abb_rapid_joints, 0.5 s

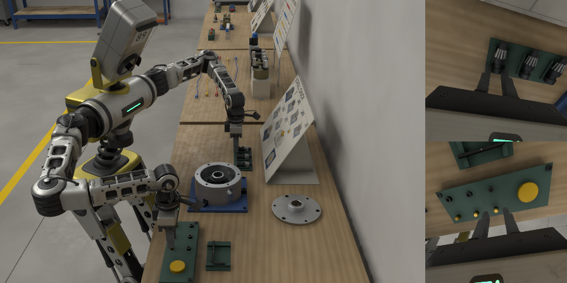R joints 78 60 -80 106 84 -91 19, 431 -281 64, 0 0 -100, 44 -90 0, 30. L joints 101 81 -116 123 -97 76 -111, 335 340 22, 1 0 -100, 44 -90 0, 23. Torso joints 404. Base. Camera 1008 -1063 912, -43 76 -48, 88 48 -2
T_ROB_R: MoveAbsJ [78.3,60.2,-80.1,105.6,84.5,-91.1,18.7], vmax, fine, tool0;
T_ROB_R: g_MoveTo 30.4;
T_ROB_L: MoveAbsJ [100.9,81.1,-116.1,123.0,-97.3,75.9,-111.5], vmax, fine, tool0;
T_ROB_L: g_MoveTo 23.3;
Set_torso [404.4];
Set_base [0.0,0.0,0.0];

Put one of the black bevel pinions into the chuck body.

T_ROB_R: g_MoveTo 29.9;
T_ROB_L: MoveAbsJ [101.8,81.6,-115.0,123.7,-96.3,77.6,-111.4], vmax, fine, tool0;
T_ROB_L: g_MoveTo 0.0;
